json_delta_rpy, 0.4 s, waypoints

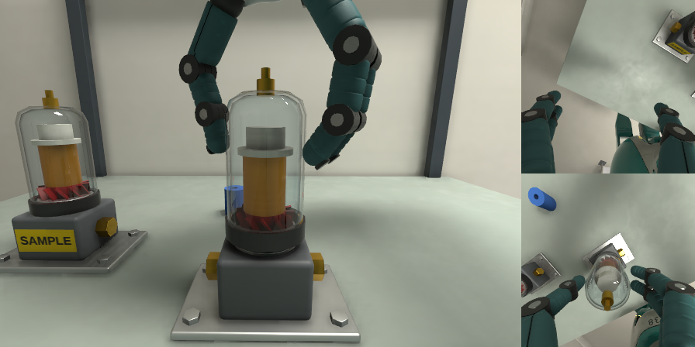R 340 -111 126, 0 0 -100, -81 -58 0, 64, tips 0 -41 145, 12 39 146, -12 39 146. L 361 222 153, 0 0 -100, 0 -100 0, 126, tips 0 75 145, 12 -74 147, -12 -74 147. Base. Head -24 12. Camera 184 -38 137, 89 -40 -21, -41 -91 0

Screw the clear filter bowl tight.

{"right": {"position": {"x": 0.8, "y": 1.8, "z": 0.0}, "rotation": {"roll": -0.4, "pitch": -0.1, "yaw": 51.7}, "grip": 0.51, "thumb": {"thumb_x": 0.0, "thumb_y": -0.6, "thumb_z": 0.0}, "index": {"index_x": 0.0, "index_y": 0.4, "index_z": 0.0}, "middle": {"middle_x": 0.0, "middle_y": 0.4, "middle_z": 0.0}}, "left": {"position": {"x": 0.4, "y": 0.1, "z": -0.9}}, "base": {"forward": -0.7, "left": 0.2, "turn_left": 0.0}}
